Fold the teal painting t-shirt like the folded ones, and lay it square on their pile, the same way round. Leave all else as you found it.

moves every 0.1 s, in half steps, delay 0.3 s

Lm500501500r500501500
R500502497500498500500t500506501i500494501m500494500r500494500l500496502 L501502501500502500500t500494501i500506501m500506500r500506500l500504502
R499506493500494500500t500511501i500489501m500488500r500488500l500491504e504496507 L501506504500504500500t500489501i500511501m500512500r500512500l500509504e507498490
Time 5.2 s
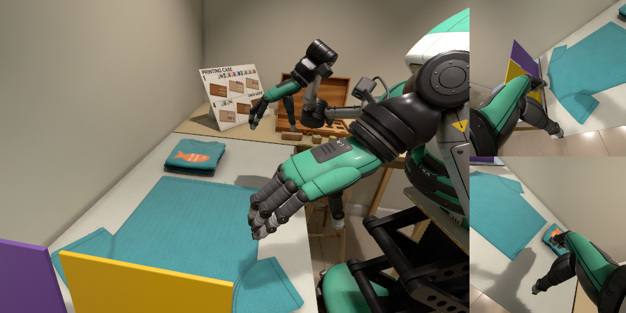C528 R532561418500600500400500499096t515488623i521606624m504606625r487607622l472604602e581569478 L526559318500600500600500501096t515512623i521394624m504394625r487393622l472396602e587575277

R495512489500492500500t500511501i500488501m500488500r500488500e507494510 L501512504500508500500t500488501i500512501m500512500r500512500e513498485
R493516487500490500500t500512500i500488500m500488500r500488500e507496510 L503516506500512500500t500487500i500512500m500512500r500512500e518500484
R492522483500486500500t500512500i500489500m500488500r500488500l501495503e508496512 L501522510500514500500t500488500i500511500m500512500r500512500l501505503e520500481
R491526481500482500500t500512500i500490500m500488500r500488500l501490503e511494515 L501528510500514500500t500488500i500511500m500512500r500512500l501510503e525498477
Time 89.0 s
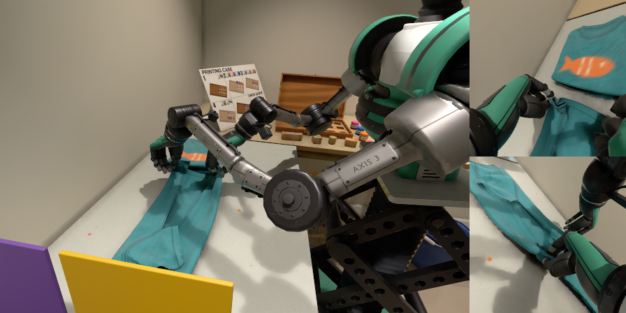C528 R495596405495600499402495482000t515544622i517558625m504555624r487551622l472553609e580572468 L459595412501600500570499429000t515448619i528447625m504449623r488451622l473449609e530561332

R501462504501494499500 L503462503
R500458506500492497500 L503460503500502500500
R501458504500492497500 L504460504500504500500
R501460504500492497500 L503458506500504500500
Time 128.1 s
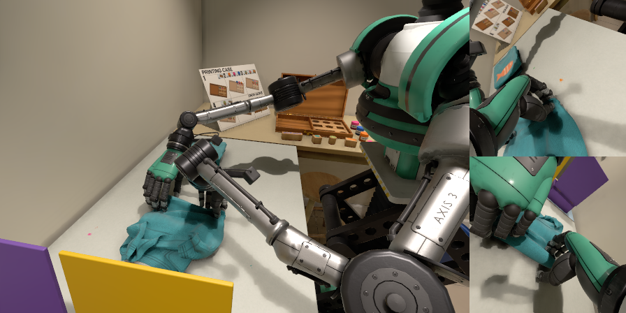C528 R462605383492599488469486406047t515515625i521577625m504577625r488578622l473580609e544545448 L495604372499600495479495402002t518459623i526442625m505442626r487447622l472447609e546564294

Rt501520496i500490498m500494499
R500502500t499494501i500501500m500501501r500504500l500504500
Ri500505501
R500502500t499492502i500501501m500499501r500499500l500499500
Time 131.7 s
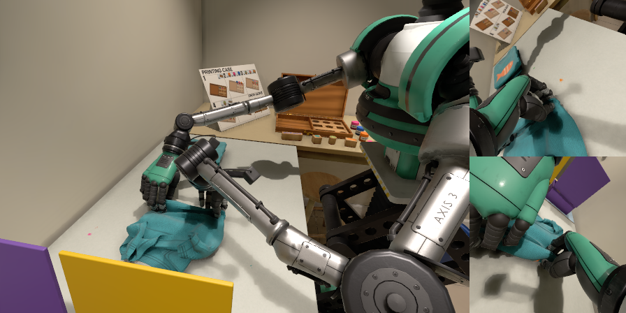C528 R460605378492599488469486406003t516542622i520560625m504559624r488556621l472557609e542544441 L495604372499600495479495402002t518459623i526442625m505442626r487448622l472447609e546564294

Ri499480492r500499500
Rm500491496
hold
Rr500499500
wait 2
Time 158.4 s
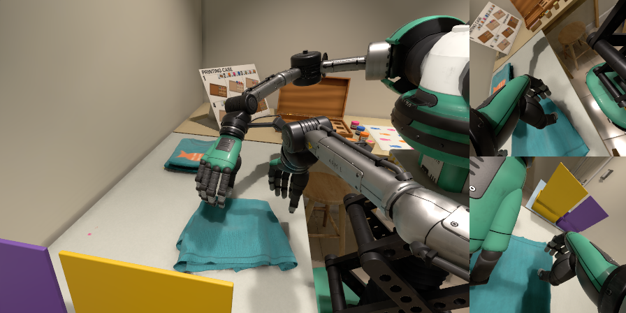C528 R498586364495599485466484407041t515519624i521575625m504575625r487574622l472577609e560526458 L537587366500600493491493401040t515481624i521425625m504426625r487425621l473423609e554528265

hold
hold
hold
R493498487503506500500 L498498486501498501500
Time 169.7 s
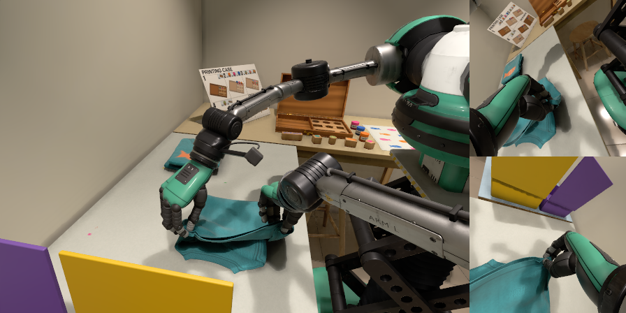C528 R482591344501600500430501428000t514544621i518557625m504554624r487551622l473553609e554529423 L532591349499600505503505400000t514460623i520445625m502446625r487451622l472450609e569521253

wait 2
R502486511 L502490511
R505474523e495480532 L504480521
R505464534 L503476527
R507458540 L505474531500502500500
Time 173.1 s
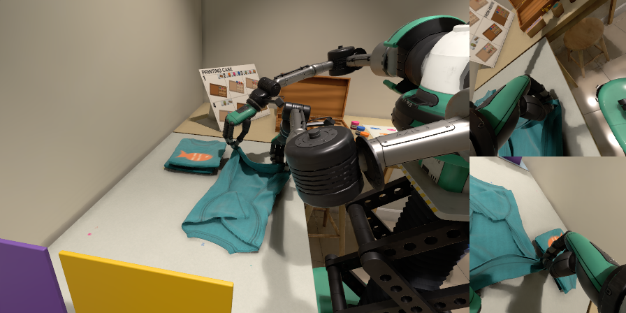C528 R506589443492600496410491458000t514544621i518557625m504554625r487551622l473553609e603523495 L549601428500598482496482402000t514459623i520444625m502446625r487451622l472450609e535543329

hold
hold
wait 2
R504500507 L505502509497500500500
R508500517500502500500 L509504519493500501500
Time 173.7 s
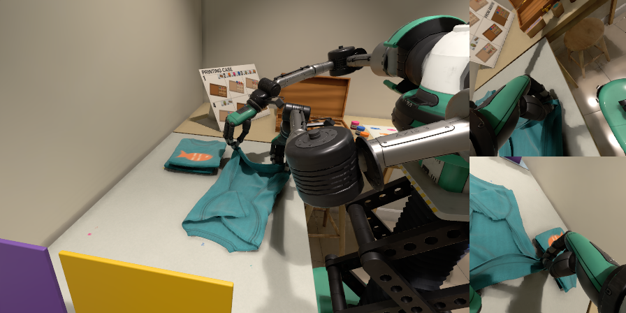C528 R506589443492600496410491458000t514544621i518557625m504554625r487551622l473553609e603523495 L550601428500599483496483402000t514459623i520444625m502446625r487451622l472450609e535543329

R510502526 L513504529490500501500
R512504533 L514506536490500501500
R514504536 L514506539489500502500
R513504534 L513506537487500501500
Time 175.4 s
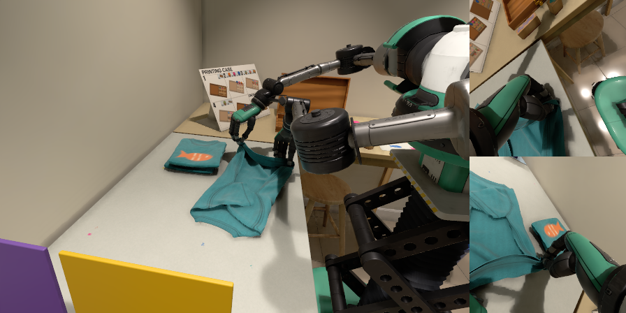C528 R511590455492600496409491459000t514544621i518557625m504554625r487551622l473553609e611521498 L554604441499595469497469405000t515459623i520444625m502446625r487451622l472450609e542542350

R500500500501500501500 L496448487516500499500t500515501i500490500r500491500
R503500500501502501500 L488438464520500498500t500506500i500496500m500497500l501497500
R507504502500508500500 L479438440521500499500t500501500
R511510503500518497500 L472450417521500499500i500501500
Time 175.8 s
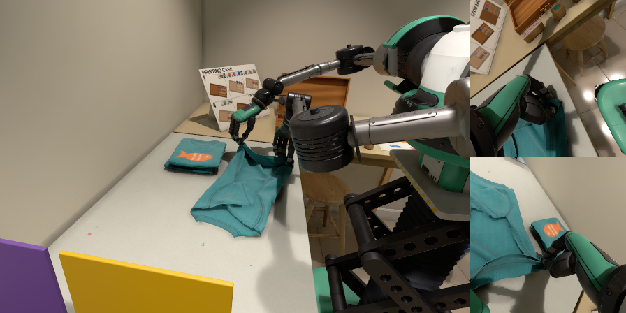C528 R511590455492600496409491459000t514544621i518557625m504554625r487551622l473553609e612521498 L554598441498597475497475403022t515471624i521434625m504434625r488437622l472432609e540540348

R517516503502524496500 L466464406518500499500
R521522505502528496500 L468476401517500498500
R523524504502530496500 L472486409516500499500e507496381
R513516502501520499500 L483496444509500497500
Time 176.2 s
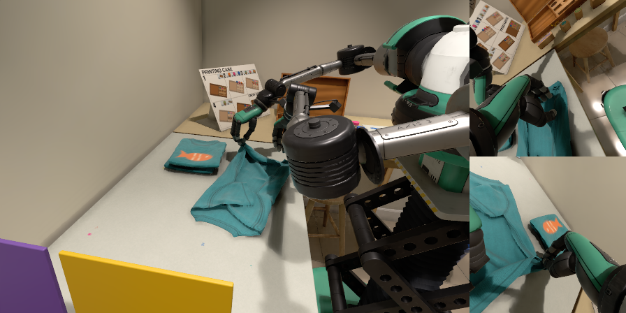C528 R513592456493600498406492467000t514544621i518557625m504554625r487551622l473553609e613521498 L549586428498600491497491400027t515474624i521432625m504432625r487432622l473430609e533539328

L494500481
R500500500
hold
hold
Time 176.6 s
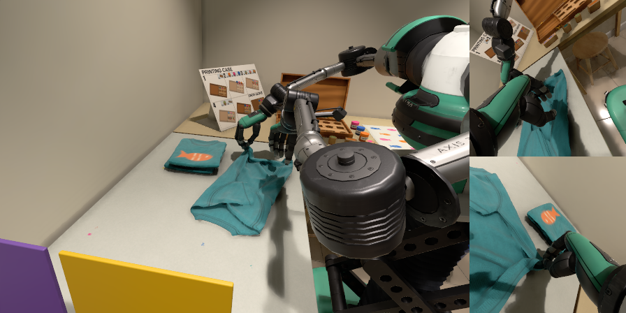C528 R516596457494600500402494483000t514544621i518557625m504554625r487551622l473553609e615523498 L544584413500600500497500400027t515474624i521433625m504432625r487432622l473430609e534538305

hold
L500500497
R500498500
hold
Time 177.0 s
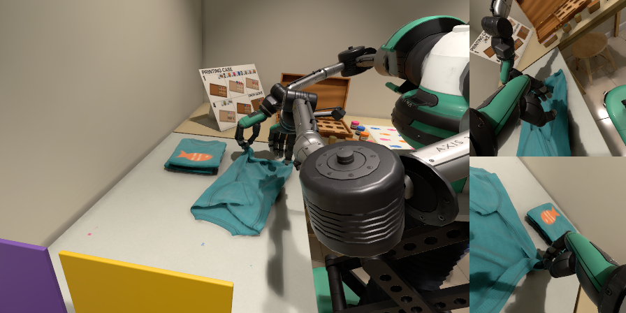C528 R516596457494600500402494483000t514544621i518557625m504554625r487551622l473553609e615523498 L544584413500600500497500400027t515474624i521433625m504432625r487432622l473430609e534538305

hold
hold
L486506505501502501500
L471514510
L460524516500502500500
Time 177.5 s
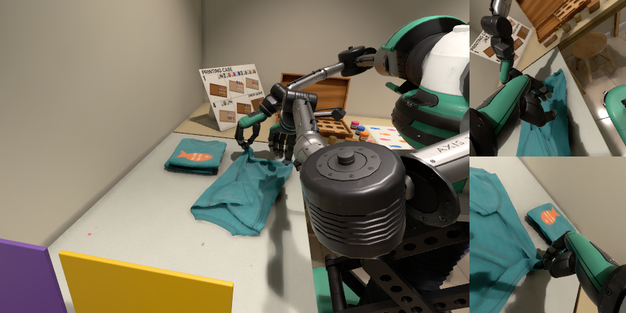C528 R516596457494600500402494483000t514544621i518557625m504554625r487551622l473553609e615523498 L544584413500600500497500400027t515474624i521433625m504432625r487432622l473430609e534538305

L453532520500504500500
L453542520500506500500
L457550518500508500500
L467554514501508501500
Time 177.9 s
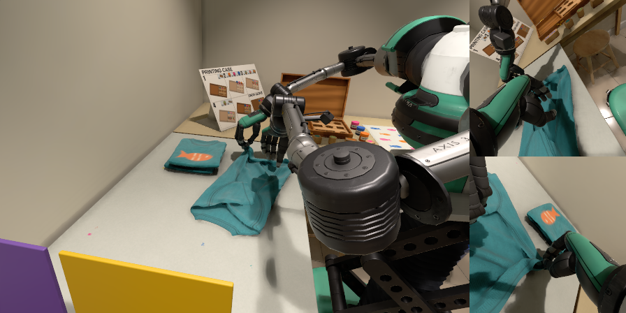C528 R516596457494600500402494483000t514544621i518557625m504554625r487551622l473553609e615523498 L537588416500600500495500400026t515474624i521433625m504432625r487432622l473430609e534539307

L476554509501508501500
L486544505500506500500
L494534503500504500500
L497518500
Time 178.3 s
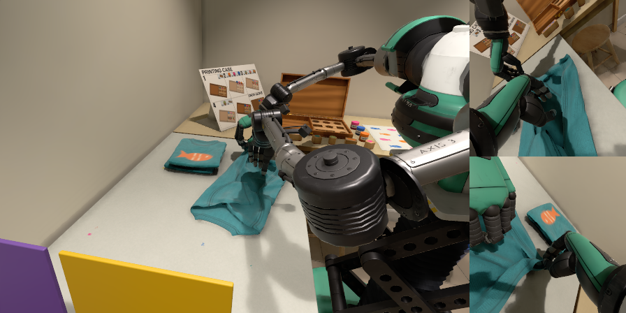C528 R516596457494600500402494483000t514544621i518557625m504554625r487551622l473553609e615523498 L528599419500600500489500401026t515474624i521433625m504432625r487432622l473430609e535543312

L500506500501502501500
hold
hold
hold
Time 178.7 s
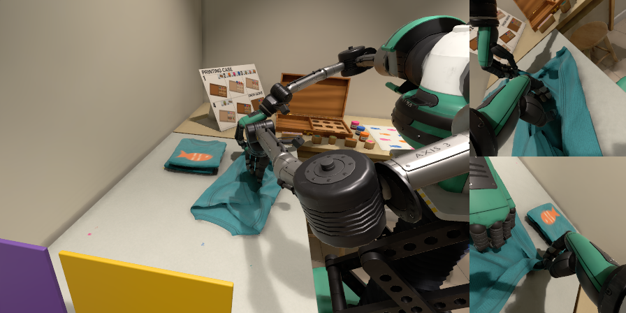C528 R516596457494600500402494483000t514544621i518557625m504554625r487551622l473553609e615523498 L527605420500600500486500401026t515474624i521433625m504432625r487432622l473430609e536546314

hold
hold
L501498501
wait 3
L500500500
L500502500
L500504500
L500504500
L500504500t500497500r500505500l500505500
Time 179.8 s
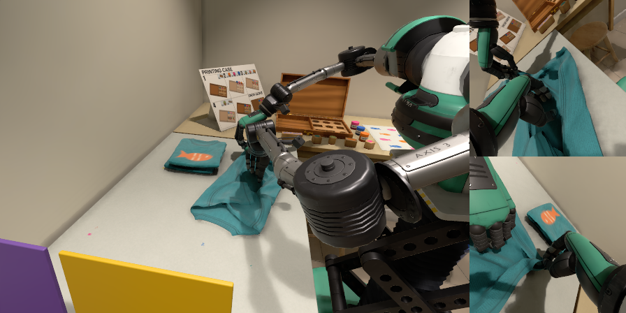C528 R516596457494600500402494483000t514544621i518557625m504554625r487551622l473553609e615523498 L527605420499600500486500401026t515474624i521433625m504432625r487432622l473430609e536546315

Lt501493499i500503500m500502500
Lt501489497i500505499m500503499
Lt501491498r500502500l500502500
Lt500497500m500502500r500502500l500502500
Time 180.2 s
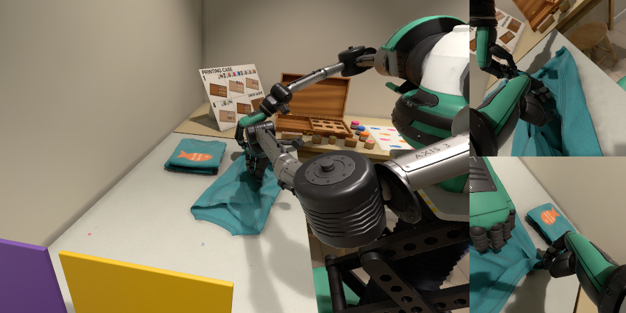C528 R516596457494600500402494483000t514544621i518557625m504554625r487551622l473553609e615523498 L527606420499600500485500401026t515473624i521433625m504432625r487433622l473431609e536546315

Lt499503501i500499500
L500502500i500499501r500502500l500502500
R500498503500498500500 Lt499504501l500502500
R500500508500496500500 L501504499t500503501i500499501
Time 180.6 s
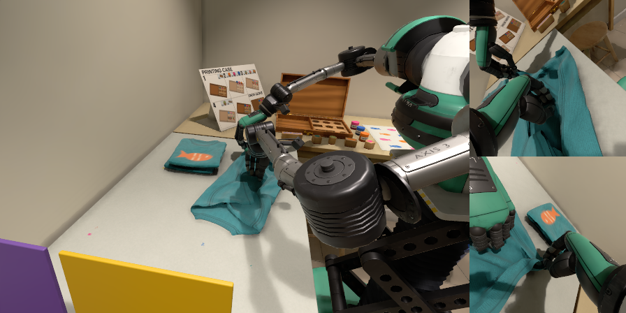C528 R516596457494600500402494483000t514544621i518557625m504554625r487551622l473553609e615523498 L527606420499600500486500401013t516464622i521437624m504435624r487438622l473436609e536546315

R497502517499492501500 Lr500501500
R494502525499486501500
R492502535499484501500
R493502539499482501500e501488501 Lt500502501
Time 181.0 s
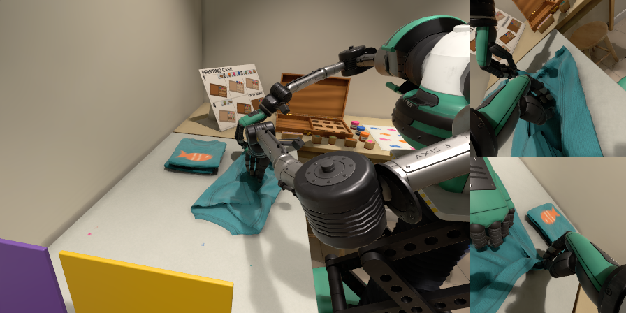C528 R516596458494600500402494481000t514544621i518557625m504554625r487551622l473553609e615522498 L527606420499600501486501401017t515468623i521437625m504436625r487439622l473438609e536546315

R492500541499482501500
R490498539499484501500
R493500534499484501500 Lt500501500r500501500l500501500
R496500525500488503500 L499504499
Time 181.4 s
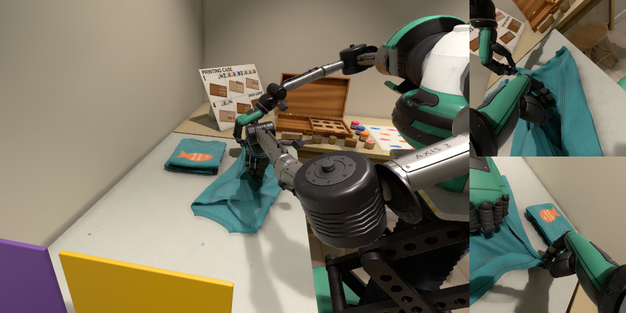C528 R515596465493600498405493469000t514544621i518557625m504554625r487551622l473553609e616521498 L527606420499600501486501401017t515469624i521437625m504436625r487440622l473438609e536546315

R498500518500492503500
R498498510
hold
hold
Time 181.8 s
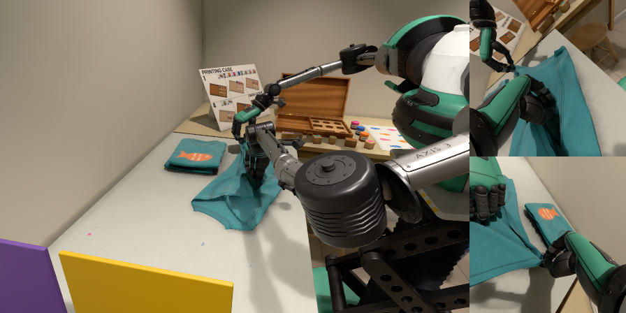C528 R513597471492600496409491459000t514544621i518557625m504554625r487551622l473553609e615521498 L527606420499600501486501401018t515469624i521436625m504435625r487441622l473439609e536546315

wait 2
R501500499501502499500
R504502493501506499500
R507502490500510500500
R509504489500512500500
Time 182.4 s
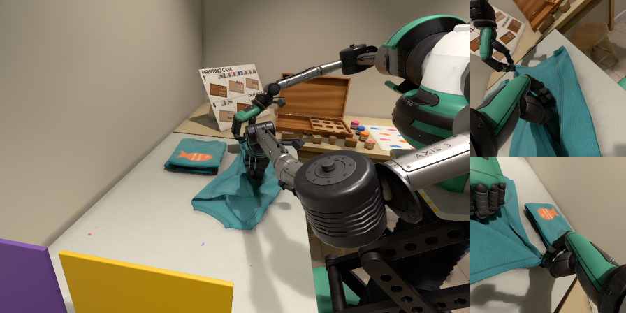C528 R513596472492600496409491459000t514544621i518557625m504554625r487551622l473553609e615521498 L527606420499600501486501401018t515469624i521436625m504435625r487441622l473439609e536546315

R510504488503514500500
R512506486503518500500
R515506486500522500500
R517506486500524500500
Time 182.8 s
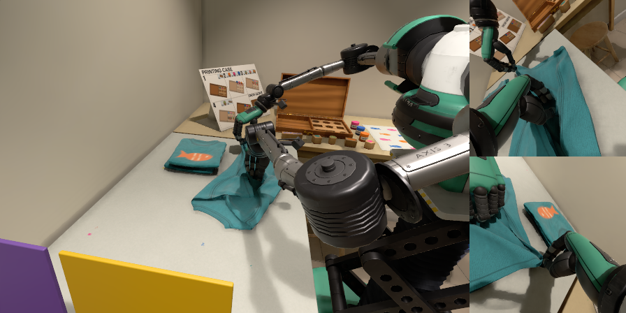C528 R515597470492600497406491466000t514544621i518557625m504554625r487551622l473553609e617520499 L527606420499600501486501401018t515469624i521436625m504435625r487441622l473439609e536546315

R519504488500524500500
R520504489500526500500
R520506489500526500500
R517506489500526500500
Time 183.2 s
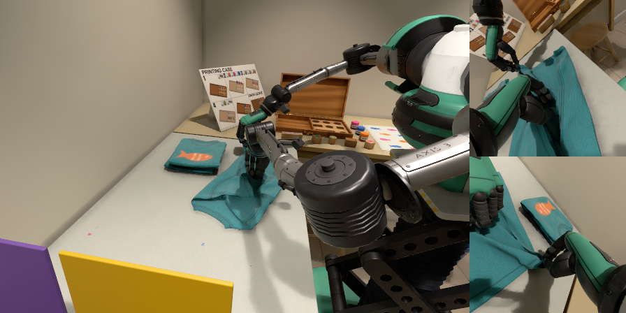C528 R518598467492600499402491482000t514544621i518557625m504554625r487551622l473553609e619520499 L527606420499600501486501401018t515469624i521436625m504436625r487441622l473439609e536546315

R516508491500524500500
R514508492500522500500
R511506495500518500500
R509508495500516500500
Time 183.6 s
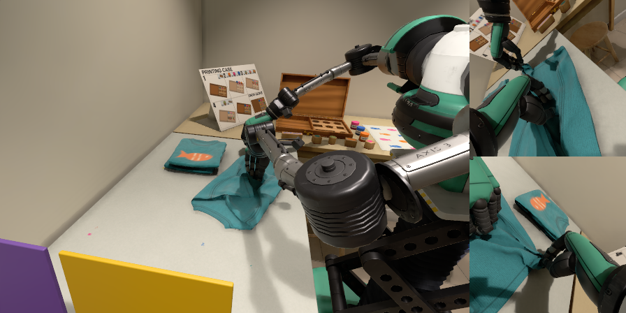C528 R522600465491600500400491501000t514544621i518557625m504554625r487551622l473553609e622521499 L527606420499600501486501401018t515469624i521436625m504436625r487441622l473439609e536546315

R507506496500512500500
R507506496500510500500
hold
hold
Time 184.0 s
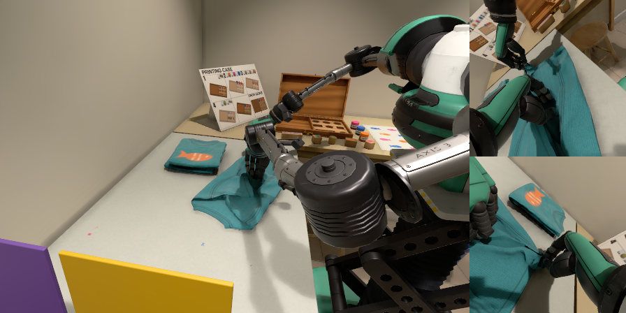C528 R525601464491600501401491514000t514544621i518557625m504554625r487551622l473553609e622522499 L527606420499600501486501401018t515469624i521436625m504436625r487441622l473439609e536546315

hold
hold
hold
R499502501
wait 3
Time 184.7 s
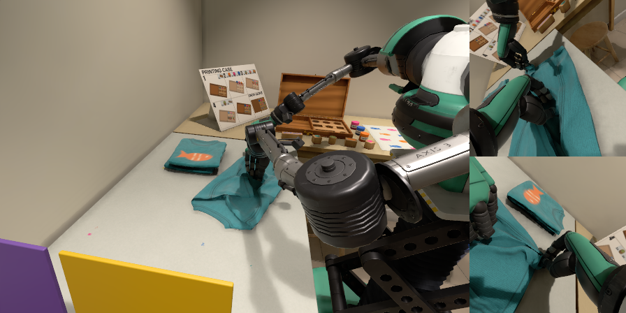C528 R525602464491600502402491517000t514544621i518557625m504554625r487551622l473553609e622523499 L527606420499600501486501401018t515469624i521436625m504436625r487441622l473439609e536546315

R497498503500496500500
R491494505499490499500
R486492508499484499500
R483492511500478500500
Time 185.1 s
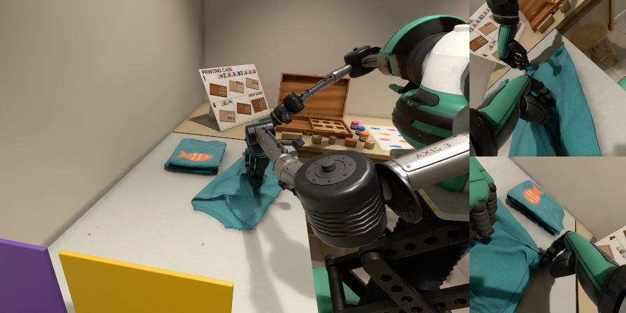C528 R525602464491600502402491517000t514544621i518557625m504554625r487551622l473553609e622523499 L527606420499600501486501401018t515469624i521436625m504436625r487441622l473439609e536546315

R481492512500474500500
R477492513500472500500
R474494510500468500500
R473496509500466500500
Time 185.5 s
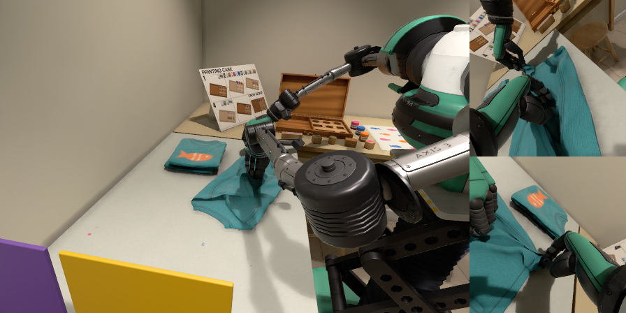C528 R522601466492600500400492503000t514544621i518557625m504554625r487551622l473553609e621522499 L527606420499600501486501401018t515469624i521436625m504436625r487441622l473439609e536546315

R474498508500466500500e475490499
R476500506500466500500e470494498
R476498506500468500500
R481502504500472500500
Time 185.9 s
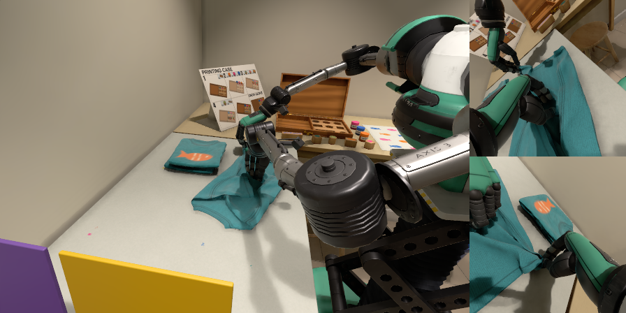C528 R517600468492600498402492479000t514544621i518557625m504554625r487551622l473553609e619521499 L527606420499600501486501401018t515469624i521436625m504436625r487441622l473439609e536546315

R486500502499478501500
R491500503499484501500t505527486l500499500
R493498501
hold
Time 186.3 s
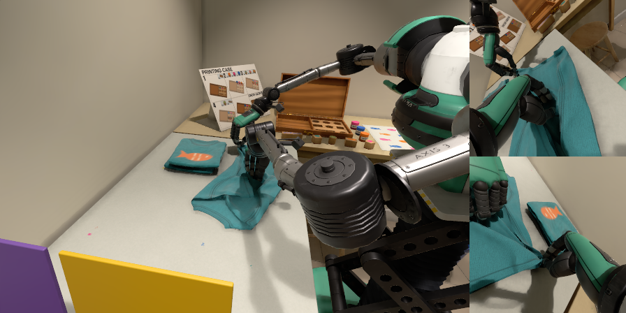C528 R512600469493600496409492458000t515544621i518557625m504554625r487551622l473553609e613521498 L527606420499600501486501401018t515469624i521436625m504436625r487441622l473439609e536546315

Rt505527485i502479491m500491495r500499500
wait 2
Rt504517492i503486495m501497498r500505500l499504501
Rt502496500i504500499m501508500r500514501l500509501
Rt501481503i503510500m501513500r500517500l498516500
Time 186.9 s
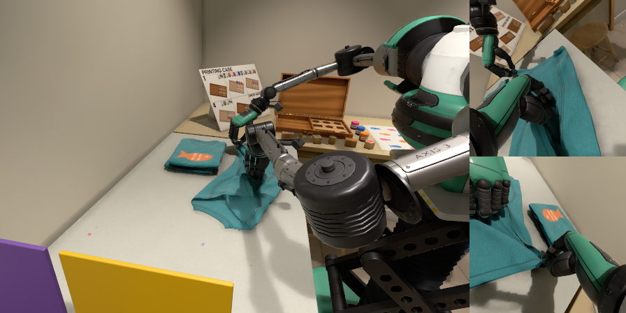C528 R511600469493600495412491454000t514545622i517558625m503554625r487550622l473552609e611522498 L527606420499600501486501401018t515469624i521436625m504436625r487441622l473439609e536546315

Rt499478503i502512500m500515501r500511499l500511500
Rm500509501r500508499l501507499
Rt500494500i500504500l501506500
Rt500499500
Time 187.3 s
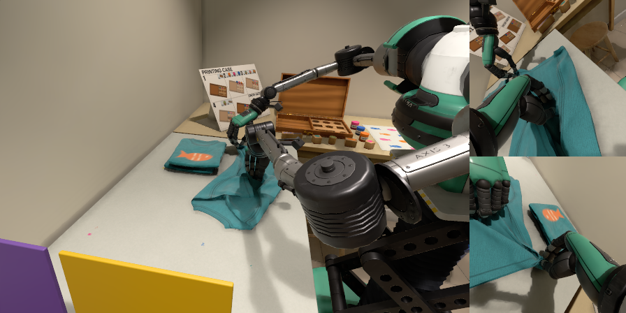C528 R511600469493600495412491454014t516534623i521563625m504563625r487564622l472564610e611522498 L527606420499600501486501401018t515469624i521436625m504436625r487441622l473439609e536546315

Ri500499500
hold
hold
R500500500
hold
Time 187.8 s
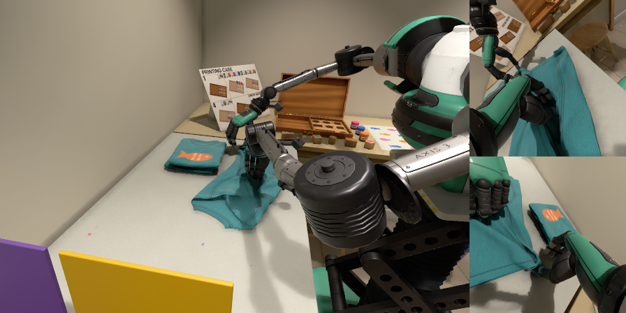C528 R511600469493600495412491454031t515524625i521569625m504569625r487570621l473572610e611522498 L527606420499600501486501401018t515469624i521436625m504436625r487441622l473439609e536546315

R503496503
R504490504501502501500
R506482503501504501500
R508480503500506500500
R507478504500508500500
R507476504500508500500
